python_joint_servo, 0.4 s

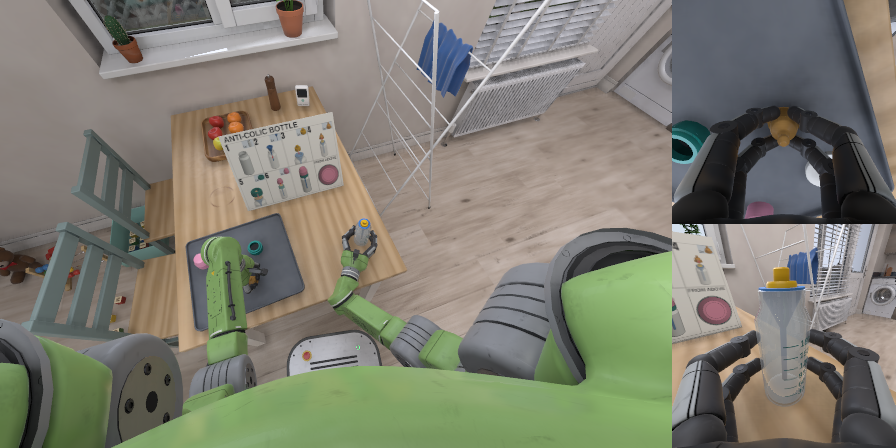R joints -38 -18 31 36 -82 -80 -114, 488 -162 813, 90 -43 -6, -43 -90 0, 50, tips 18 -33 146, 18 32 146, -18 32 146, -18 -33 146. L joints 9 -28 43 73 35 -108 8, 383 247 775, 0 0 -100, -95 30 0, 7, tips 19 11 145, 18 -12 145, -18 -10 145, -18 11 146. Torso joints 783. Base. Camera 97 -9 1613, 49 -7 -87, -14 -99 0
right.servo_j([-0.668, -0.314, 0.543, 0.636, -1.434, -1.403, -1.998])
right.gripper.move(0.050)
right.move_thumb(0.018, -0.033, 0.146)
right.move_index(0.018, 0.032, 0.146)
right.move_middle(-0.018, 0.032, 0.146)
right.move_ring(-0.018, -0.033, 0.146)
left.servo_j([0.163, -0.486, 0.759, 1.279, 0.603, -1.884, 0.138])
left.gripper.move(0.007)
left.move_thumb(0.019, 0.011, 0.145)
left.move_index(0.018, -0.012, 0.145)
left.move_middle(-0.018, -0.010, 0.145)
left.move_ring(-0.018, 0.011, 0.146)
torso.move(0.783)
base.move(0.000, 0.000, 0.000)

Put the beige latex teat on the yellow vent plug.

right.servo_j([-0.667, -0.316, 0.552, 0.627, -1.435, -1.403, -1.996])
right.gripper.move(0.035)
right.move_thumb(0.018, -0.023, 0.144)
right.move_index(0.018, 0.018, 0.143)
right.move_middle(-0.018, 0.018, 0.143)
right.move_ring(-0.018, -0.018, 0.143)
left.servo_j([0.138, -0.530, 0.855, 1.369, 0.712, -2.090, 0.272])
left.gripper.move(0.000)
left.move_thumb(0.018, 0.006, 0.144)
left.move_index(0.018, -0.005, 0.143)
left.move_middle(-0.018, -0.004, 0.143)
left.move_ring(-0.018, 0.003, 0.143)
